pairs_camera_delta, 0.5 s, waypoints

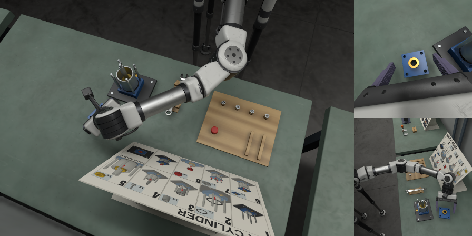R -261 -15 752, -45 -13 88, 64 -74 22, 100. Base. Camera 747, -5 -33 -94

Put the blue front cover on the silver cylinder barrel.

position x=-1 y=+11 z=+36
